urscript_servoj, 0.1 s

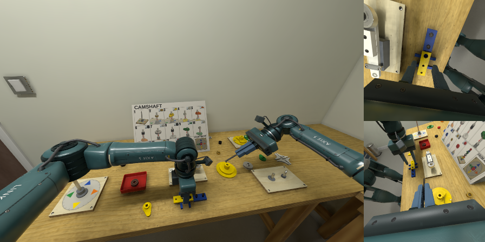R joints 65 54 -58 74 -53 88 -80, 500 -242 964, -12 81 -58, 99 14 -1, 4. L joints 81 13 -90 98 -99 90 3, 397 -15 864, 0 0 -100, -99 -14 0, 40. Torso joints 354. Base. Camera 121 -1 1311, 89 -1 -46, -1 -100 0
servoj([1.1293, 0.9446, -1.0077, 1.2988, -0.9221, 1.5404, -1.3979]) # right
rq_move(245) # right
servoj([1.4070, 0.2331, -1.5698, 1.7168, -1.7296, 1.5626, 0.0496]) # left
rq_move(163) # left
set_torso([0.354])
set_base([0.000, 0.000, 0.0000])

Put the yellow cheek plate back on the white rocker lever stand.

rq_move(254) # right
servoj([1.4024, 0.2345, -1.5739, 1.7190, -1.7344, 1.5586, 0.0516]) # left
set_base([0.000, 0.000, 0.0002])
